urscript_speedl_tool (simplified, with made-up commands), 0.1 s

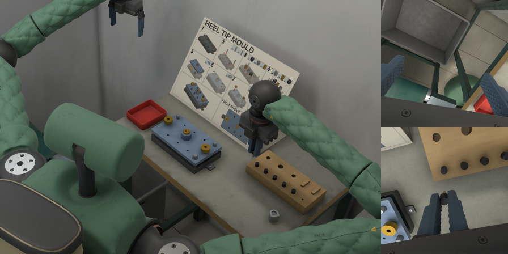R 259 1170 1231, -1 100 0, 68 1 -73, 12. L -164 1094 1756, 0 100 0, 84 0 -54, 110. Camera 1283, 4 66 75, 100 -6 0

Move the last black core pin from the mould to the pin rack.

right: speedl(in_tool([0.031, 0.217, -0.010, 0.00, 0.00, 0.00]), a=5)
right: rq_move(255)
left: speedl(in_tool([0.000, 0.001, 0.000, 0.00, 0.00, 0.00]), a=5)
left: rq_move(0)
